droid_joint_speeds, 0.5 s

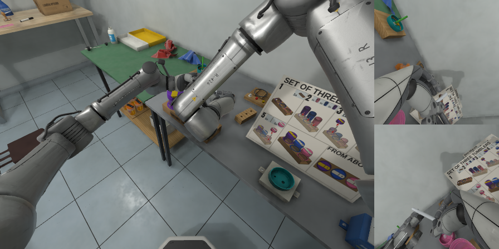R joints 113 23 -124 111 -132 96 47, 647 -114 212, 93 17 -34, 18 -98 0, 0, tips 18 43 122, 19 61 123, 7 48 70, -11 46 62. L joints 55 29 -41 80 127 -42 46, 676 -96 249, -49 -85 19, -79 52 33, 24, tips 15 -30 135, 25 -70 135, 7 -71 135, -11 -44 72. Torso joints 730. Base. Camera 135 0 606, 66 0 -75, 0 -100 0

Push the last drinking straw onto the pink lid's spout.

[0.00, 0.00, 0.00, 0.00, 0.00, 0.00, 0.00, 1.00, 0.000, 0.000, 0.000, 0.000, 0.000, 0.000, 0.000, 0.000, 0.000, 0.000, 0.000, 0.000, 0.00, 0.00, -0.02, 0.04, -0.02, 0.04, 0.03, 0.78, 0.001, -0.006, -0.001, 0.000, 0.003, 0.000, 0.000, 0.003, 0.000, 0.000, 0.000, 0.000, 0.000, 0.000, 0.000, 0.000]
